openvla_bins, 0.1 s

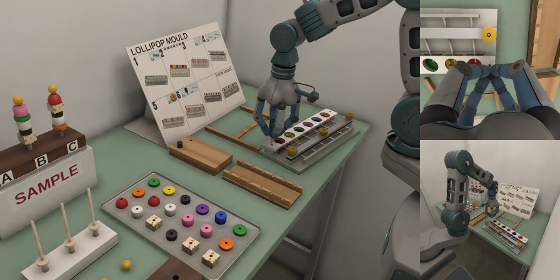R 176 -27 1017, -4 85 52, -100 -4 -1, 10, tips 0 -13 157, 15 0 157, 0 16 158, -14 0 158. Base. Camera 1434, 4 -85 -52

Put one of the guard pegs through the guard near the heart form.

128 128 128 128 128 128 0 128 128 128 128 128 128 128 128 128 128 128 128 128 128 128
